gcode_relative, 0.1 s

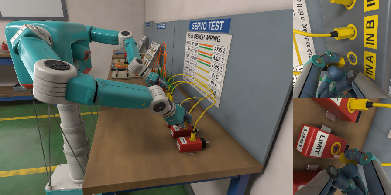R 611 -368 894, 59 42 -68, 80 -29 52, 0, tips 0 26 78, 15 0 125, 0 17 125, 16 0 91. L 583 -46 923, 78 -8 -62, -50 -69 -53, 0, tips 0 -26 79, 14 0 124, 0 -21 126, 15 0 93. Base. Camera 426 -950 1256, 5 92 -39, 100 -5 0

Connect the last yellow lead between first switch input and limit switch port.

T1 M100 (index) -7.2 -1.0 -3.6
T1 M100 (middle) 0.0 -2.9 -1.0
